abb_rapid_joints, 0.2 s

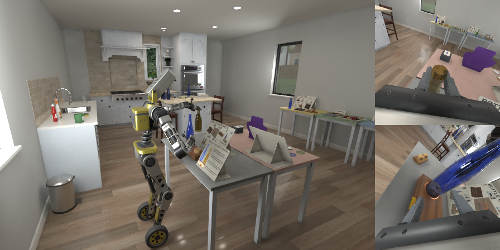R joints 15 44 -51 114 76 -25 77, 373 -13 142, 33 87 -36, 56 13 82, 68. L joints 60 49 -48 82 20 -50 -130, 690 393 359, 91 23 -34, 25 -97 0, 28. Torso joints 447. Base. Camera -366 -1578 777, 40 88 -26, 91 -42 0
T_ROB_R: MoveAbsJ [14.8,43.5,-51.1,114.3,76.4,-24.6,76.7], vmax, fine, tool0;
T_ROB_R: g_MoveTo 67.6;
T_ROB_L: MoveAbsJ [59.8,49.2,-48.2,82.2,20.0,-50.3,-130.2], vmax, fine, tool0;
T_ROB_L: g_MoveTo 28.5;
Set_torso [447.0];
Set_base [0.0,0.0,0.0];

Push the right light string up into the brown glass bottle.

T_ROB_R: MoveAbsJ [14.0,44.1,-52.4,116.5,63.4,-23.4,71.3], vmax, fine, tool0;
T_ROB_R: g_MoveTo 63.6;
T_ROB_L: MoveAbsJ [59.1,49.3,-47.1,92.5,20.1,-56.6,-129.4], vmax, fine, tool0;
T_ROB_L: g_MoveTo 1.5;
